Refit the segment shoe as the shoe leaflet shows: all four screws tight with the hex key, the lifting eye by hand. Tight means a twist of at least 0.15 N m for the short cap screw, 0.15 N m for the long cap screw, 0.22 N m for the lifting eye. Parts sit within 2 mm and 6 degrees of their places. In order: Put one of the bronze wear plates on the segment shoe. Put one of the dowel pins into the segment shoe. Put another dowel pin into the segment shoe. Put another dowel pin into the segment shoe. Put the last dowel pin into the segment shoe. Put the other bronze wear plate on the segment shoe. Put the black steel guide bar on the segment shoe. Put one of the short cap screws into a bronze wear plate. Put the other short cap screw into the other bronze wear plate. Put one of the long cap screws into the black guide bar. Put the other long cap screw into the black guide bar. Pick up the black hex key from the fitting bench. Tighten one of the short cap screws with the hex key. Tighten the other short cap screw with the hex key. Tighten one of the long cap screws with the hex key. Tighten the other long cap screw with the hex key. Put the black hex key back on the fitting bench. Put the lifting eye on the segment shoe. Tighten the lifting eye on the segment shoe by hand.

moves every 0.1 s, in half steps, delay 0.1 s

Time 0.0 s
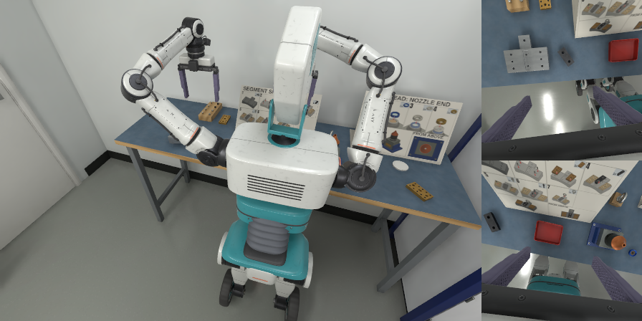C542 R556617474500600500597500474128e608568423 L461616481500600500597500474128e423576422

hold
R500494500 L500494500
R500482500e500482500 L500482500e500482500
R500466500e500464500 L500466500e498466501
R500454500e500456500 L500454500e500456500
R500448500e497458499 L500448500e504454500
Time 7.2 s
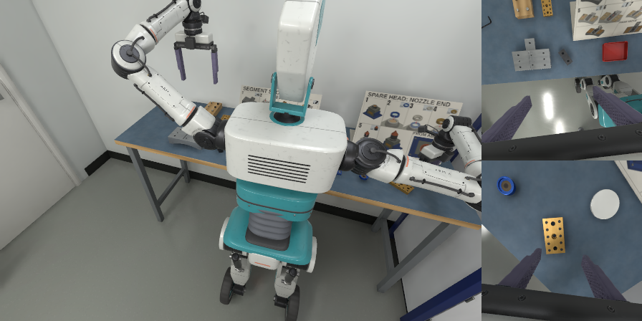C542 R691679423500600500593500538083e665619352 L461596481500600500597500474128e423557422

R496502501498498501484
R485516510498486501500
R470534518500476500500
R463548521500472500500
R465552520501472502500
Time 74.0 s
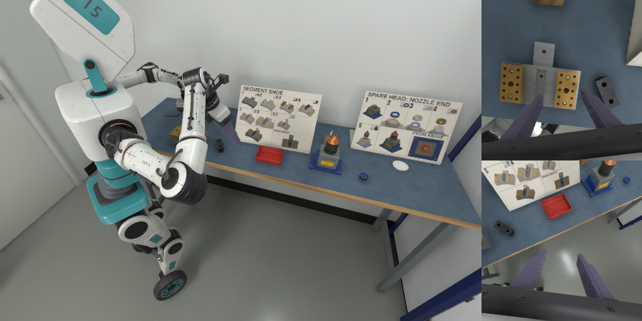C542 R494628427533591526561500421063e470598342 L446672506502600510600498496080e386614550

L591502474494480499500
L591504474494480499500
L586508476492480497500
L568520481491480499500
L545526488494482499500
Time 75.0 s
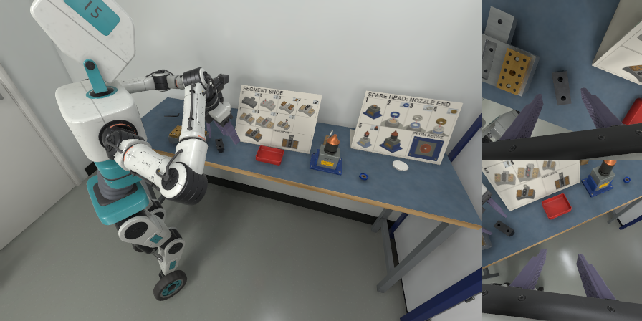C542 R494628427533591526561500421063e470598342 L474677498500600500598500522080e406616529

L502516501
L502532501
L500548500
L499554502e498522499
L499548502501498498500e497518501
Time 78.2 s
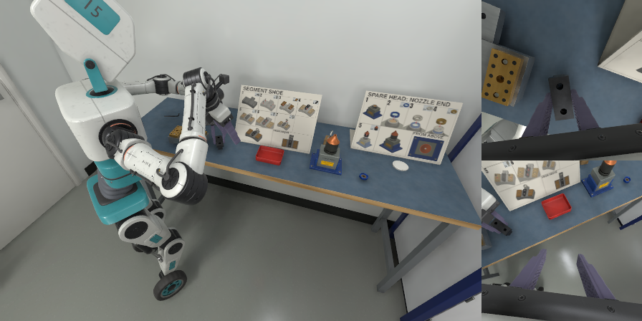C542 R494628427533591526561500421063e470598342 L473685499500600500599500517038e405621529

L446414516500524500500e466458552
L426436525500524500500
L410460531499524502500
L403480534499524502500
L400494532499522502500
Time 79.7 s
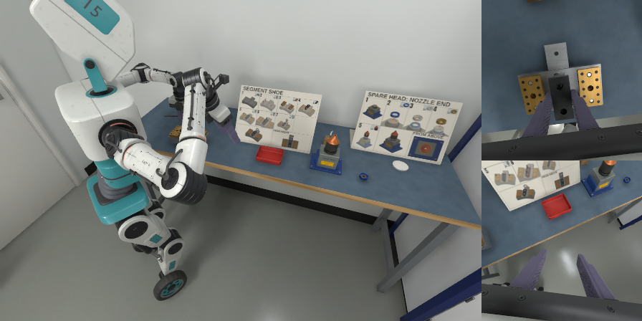C542 R494628427533591526561500421063e470598342 L430675513500600501595500468038e371618559

L500528500
L500530500
L498524499
L499514502
L500504500
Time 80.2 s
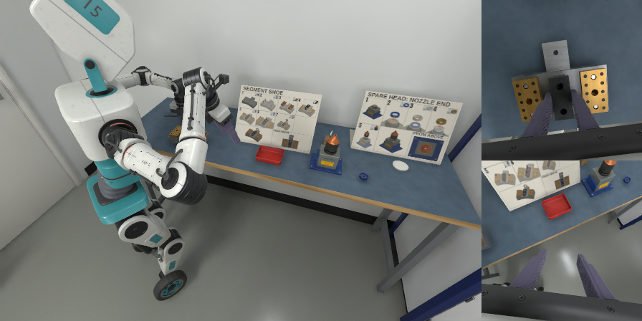C542 R494628427533591526561500421063e470598342 L430683513500600500595500468038e371622559

hold
hold
L500502500499500502514
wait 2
L500502500498500499500
hold
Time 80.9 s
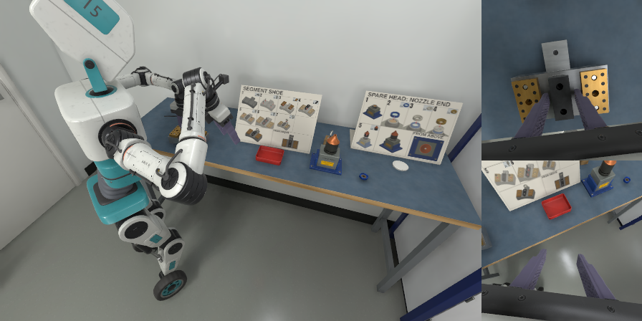C542 R494628427533591526561500421063e470598342 L430683513500600500595501468052e371622558

hold
hold
L498478499
L501456506500502500500
L514448530500510500500
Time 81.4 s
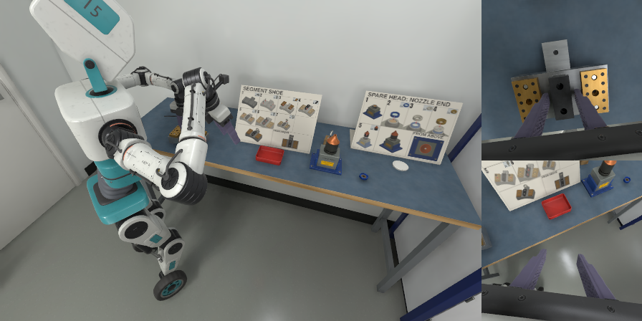C542 R494628427533591526561500421063e470598342 L430682513500600500595500468052e370622559

L524456560502518501500
L534472582500520500500
L538488594500522500500
L541498601500522500500
L543502602501522498500e506490499
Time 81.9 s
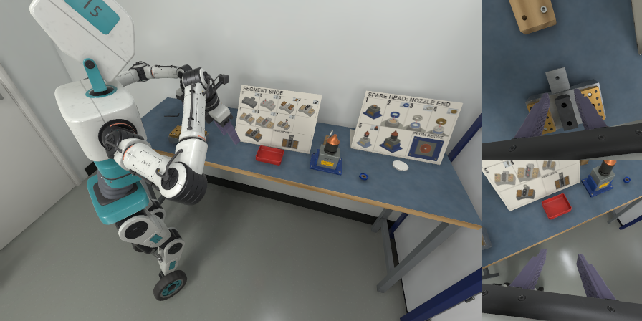C542 R494628427533591526561500421063e470598342 L436672527500600499590500456052e369617560

L543504602503522499500e512484496
L541504601503522499500
L541508601501522498500
L540514595501522498500
L532524577503522499500
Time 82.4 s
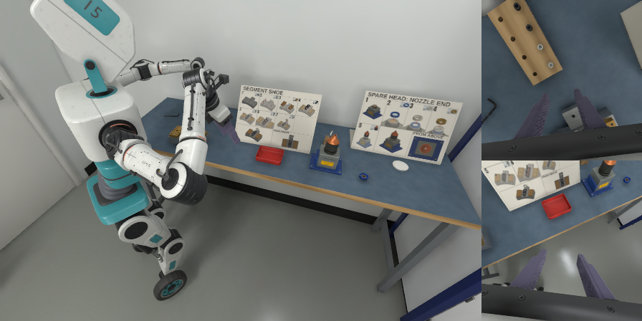C542 R494628427533591526561500421063e470598342 L448673558499600499577500437052e374614558

L523530554504520498500
L512522526504512498500
hold
L502500501
hold
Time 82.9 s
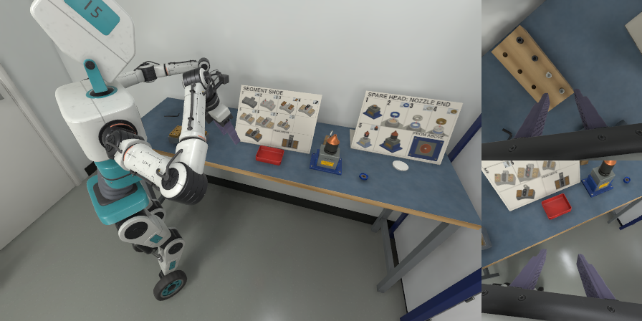C542 R494628427533591526561500421063e470598342 L453678570500600499568500426052e380616555

L500502500500500500476
L500512500
L502524501
L502530501
L500532500
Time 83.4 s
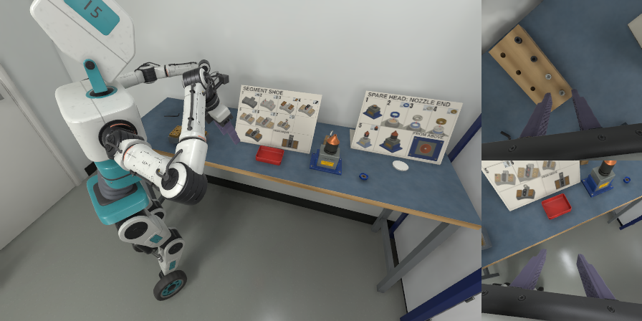C542 R494628427533591526561500421063e470598342 L453682570500600500568500426031e380617555

L500528500
L502518501
L500508500
hold
hold
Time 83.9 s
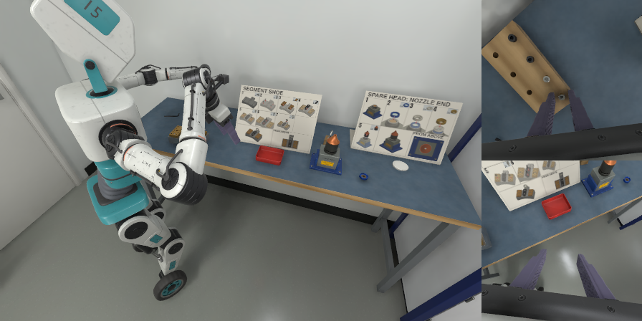C542 R494628427533591526561500421063e470598342 L453687570500600500568500426028e380620554

hold
L500500500500500500472
hold
hold
hold
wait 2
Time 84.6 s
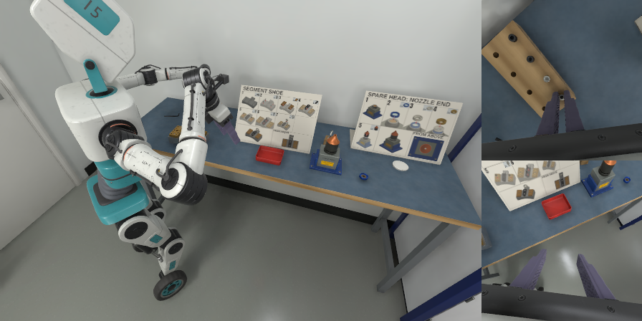C542 R494628427533591526561500421063e470598342 L453687570500600500568500426010e380620554

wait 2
L500476500
L498452496
L485444479e482468514
L467450458e465478523
L453462440e451492526
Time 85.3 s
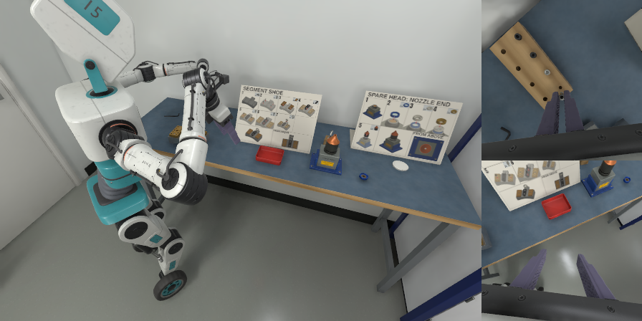C542 R494628427533591526561500421063e470598342 L451677567500600500568500426010e378616556

L444476427499502502500e448498524
L441486421e452498520
L439490420
L441490421
L441492421
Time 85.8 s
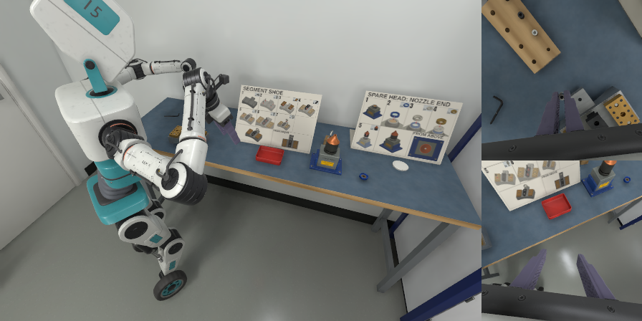C542 R494628427533591526561500421063e470598342 L436671547501600501567501426010e364614562

L439494420
L439494420497502501500
L441496421
L444504427e486498503
L456516442
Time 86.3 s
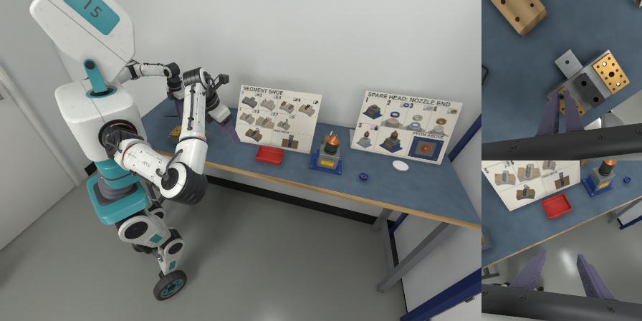C542 R494628427533591526561500421063e470598342 L420670526501600501566500425010e356615564

L470522458
L484516476
L495506492
hold
hold
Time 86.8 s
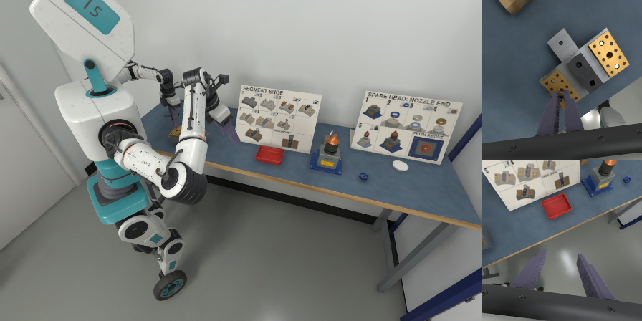C542 R494628427533591526561500421063e470598342 L414673518500600500566500425010e355617564

L500510500
L502520501
L502530501500502500500
L500532500
L500526500
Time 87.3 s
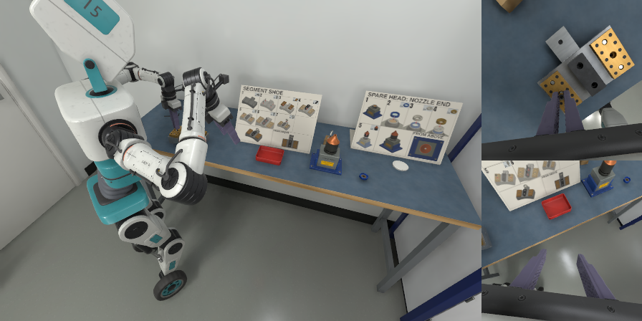C542 R494628427533591526561500421063e470598342 L414678519500600500566500425010e355619564

L500518500
hold
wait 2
L500500500500500500513
hold
hold
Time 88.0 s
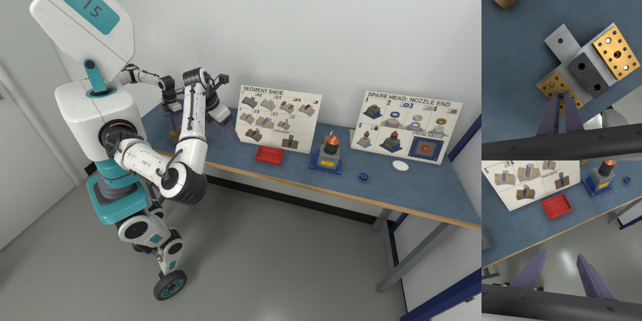C542 R494628427533591526561500421063e470598342 L414682519500600500566500425010e354621564

hold
hold
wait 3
L500488500
L500474504
L502468523
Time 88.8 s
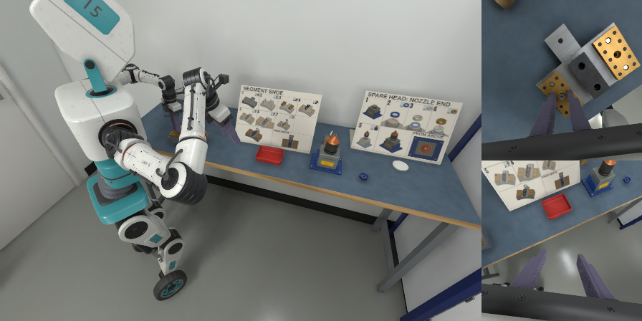C542 R494628427533591526561500421063e470598342 L414681519500600500566500425023e354620564

L506468544
L509474557
L509482562
L507488556
L504492543
